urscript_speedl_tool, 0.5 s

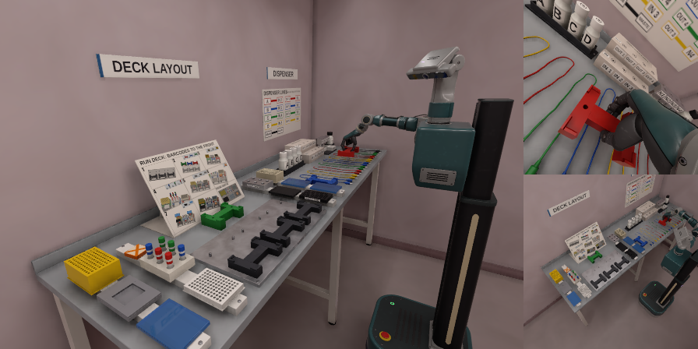R 544 403 1711, 0 100 0, -85 0 53, 26, tips 15 25 124, 23 67 126, 6 67 125, -10 43 56, -22 42 51. Base. Camera 489, -1 30 95, 100 4 0

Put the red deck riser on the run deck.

speedl(in_tool([0.000, 0.000, -0.001, 0.00, 0.00, 0.00]), a=5)
rq_move(225)
set_thumb([0.000, -0.006, 0.002])
set_index([0.001, 0.002, 0.000])
set_middle([0.000, 0.004, 0.000])
set_ring([0.000, 0.000, 0.000])
set_little([0.000, 0.000, 0.000])
set_base([0.021, 0.069, -0.005])
